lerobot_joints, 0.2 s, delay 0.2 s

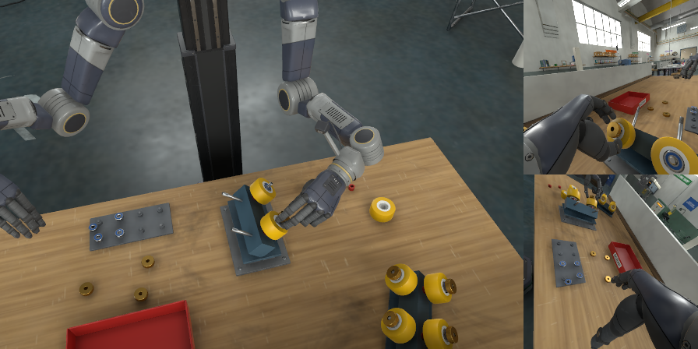R joints 69 44 -19 76 56 -114 -74, 389 -492 153, 0 1 -100, 71 70 0, 96, tips 15 -12 123, 21 106 124, 4 106 125, -13 107 122, -28 104 102. L joints -1 19 14 81 66 -78 -42, 524 60 128, -1 -71 -71, -76 46 -46, 37, tips 15 -21 124, 24 -73 125, 6 -73 125, -10 -40 66, -22 -39 59. Torso joints 665. Base. Camera 1010 -122 870, -63 16 -76, 25 97 0
{"right_j1.pos": 69.5, "right_j2.pos": 43.7, "right_j3.pos": -19.3, "right_j4.pos": 76.4, "right_j5.pos": 56.0, "right_j6.pos": -113.5, "right_j7.pos": -74.4, "right_grip.pos": 100, "right_thumb_x.pos": 15.0, "right_thumb_y.pos": -12.0, "right_thumb_z.pos": 123.1, "right_index_x.pos": 21.1, "right_index_y.pos": 105.7, "right_index_z.pos": 124.2, "right_middle_x.pos": 4.0, "right_middle_y.pos": 106.2, "right_middle_z.pos": 125.3, "right_ring_x.pos": -12.5, "right_ring_y.pos": 106.7, "right_ring_z.pos": 121.6, "right_little_x.pos": -28.1, "right_little_y.pos": 104.4, "right_little_z.pos": 102.2, "left_j1.pos": -1.4, "left_j2.pos": 19.3, "left_j3.pos": 13.6, "left_j4.pos": 80.9, "left_j5.pos": 65.7, "left_j6.pos": -77.8, "left_j7.pos": -41.6, "left_grip.pos": 39, "left_thumb_x.pos": 14.8, "left_thumb_y.pos": -21.0, "left_thumb_z.pos": 124.1, "left_index_x.pos": 24.2, "left_index_y.pos": -73.4, "left_index_z.pos": 125.4, "left_middle_x.pos": 6.5, "left_middle_y.pos": -73.3, "left_middle_z.pos": 125.0, "left_ring_x.pos": -9.9, "left_ring_y.pos": -39.8, "left_ring_z.pos": 65.7, "left_little_x.pos": -21.5, "left_little_y.pos": -39.2, "left_little_z.pos": 59.1, "t1.pos": 664.6, "forward.pos": 0.0, "left.pos": 0.0, "turn_left.pos": 0.0}

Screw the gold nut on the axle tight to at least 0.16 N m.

{"right_j1.pos": 69.4, "right_j2.pos": 43.7, "right_j3.pos": -19.3, "right_j4.pos": 76.3, "right_j5.pos": 56.0, "right_j6.pos": -113.5, "right_j7.pos": -74.4, "right_grip.pos": 100, "right_thumb_x.pos": 14.9, "right_thumb_y.pos": -11.9, "right_thumb_z.pos": 123.1, "right_index_x.pos": 21.1, "right_index_y.pos": 105.6, "right_index_z.pos": 124.3, "right_middle_x.pos": 3.9, "right_middle_y.pos": 106.2, "right_middle_z.pos": 125.3, "right_ring_x.pos": -12.6, "right_ring_y.pos": 106.7, "right_ring_z.pos": 121.6, "right_little_x.pos": -28.2, "right_little_y.pos": 104.3, "right_little_z.pos": 102.2, "left_j1.pos": -8.6, "left_j2.pos": 15.1, "left_j3.pos": 11.3, "left_j4.pos": 96.5, "left_j5.pos": 35.1, "left_j6.pos": -71.7, "left_j7.pos": 15.5, "left_grip.pos": 39, "left_thumb_x.pos": 14.9, "left_thumb_y.pos": -21.4, "left_thumb_z.pos": 124.0, "left_index_x.pos": 23.5, "left_index_y.pos": -74.0, "left_index_z.pos": 125.4, "left_middle_x.pos": 6.5, "left_middle_y.pos": -73.3, "left_middle_z.pos": 124.9, "left_ring_x.pos": -9.9, "left_ring_y.pos": -39.7, "left_ring_z.pos": 65.7, "left_little_x.pos": -21.4, "left_little_y.pos": -39.2, "left_little_z.pos": 59.2, "t1.pos": 664.6, "forward.pos": -0.1, "left.pos": 0.1, "turn_left.pos": 0.0}
